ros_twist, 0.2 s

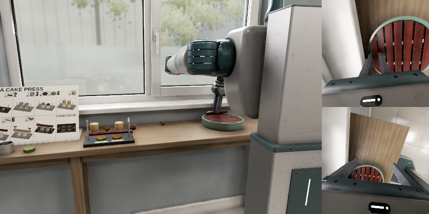R 569 -269 189, 0 0 -100, -99 -17 0, 128. L 653 -62 80, 20 3 -98, -97 -16 -20, 24. Base. Camera -671 491 401, 97 -14 -21, -14 -99 0

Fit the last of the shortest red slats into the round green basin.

right_twist: {linear: {x: 0.000, y: 0.000, z: 0.000}, angular: {x: 0.00, y: 0.00, z: 0.00}}
right_gripper: {position: 0.128}
left_twist: {linear: {x: 0.001, y: 0.004, z: -0.001}, angular: {x: 0.00, y: 0.00, z: 0.00}}
left_gripper: {position: 0.000}
cmd_vel: {linear: {x: 0.000, y: 0.000}, angular: {z: 0.00}}
